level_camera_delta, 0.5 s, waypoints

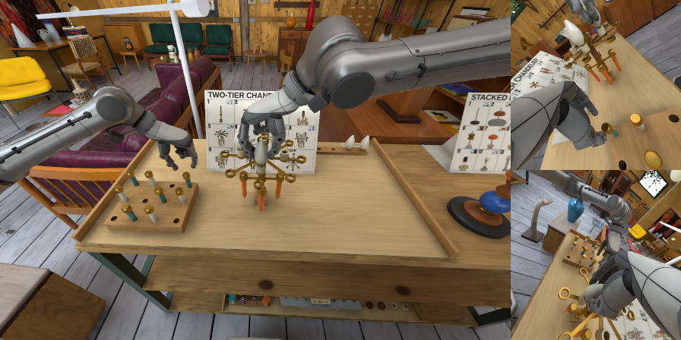R 14 272 357, 1 100 0, -95 1 32, 25, tips 15 29 134, 26 71 135, 7 71 135, -11 45 62. L -222 396 454, 0 100 0, -98 0 -22, 21, tips 14 -25 135, 16 -78 136, 7 -47 80, -11 -44 71. Base. Camera 1334, 0 67 74, 100 0 0

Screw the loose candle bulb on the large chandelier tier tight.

R499502501500608500485t502529490i498487496m499486495r500501499 L500500500t500500500i500500500m500500499r500500500 B500500500
